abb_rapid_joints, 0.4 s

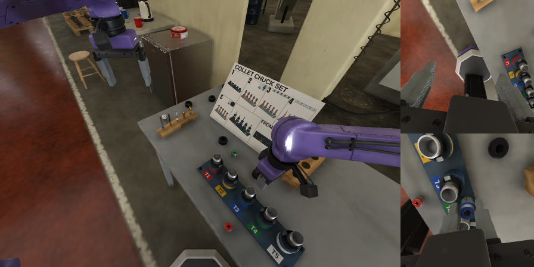R joints 149 57 40 139 -43 -86 59, 340 -198 1015, 0 0 -100, 52 -86 0, 25. L joints 153 12 24 69 14 -108 52, 548 203 1232, 0 0 -100, 0 -100 0, 94. Torso joints 763. Base. Head 0 49. Camera 129 0 1476, 66 0 -75, 0 -100 0
T_ROB_R: MoveAbsJ [148.6,56.8,40.5,138.8,-42.8,-86.0,59.0], vmax, fine, tool0;
T_ROB_R: g_MoveTo 25.0;
T_ROB_L: MoveAbsJ [152.6,11.6,23.7,69.3,14.4,-108.1,52.0], vmax, fine, tool0;
T_ROB_L: g_MoveTo 94.0;
Set_torso [762.9];
Set_base [0.0,0.0,0.0];
Set_head [-0.1,48.7];

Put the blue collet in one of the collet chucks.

T_ROB_R: MoveAbsJ [145.5,50.3,44.1,139.6,-43.6,-79.8,62.1], vmax, fine, tool0;
T_ROB_R: g_MoveTo 0.0;
T_ROB_L: MoveAbsJ [152.6,11.5,23.7,69.1,14.6,-108.4,52.1], vmax, fine, tool0;
Set_torso [761.7];
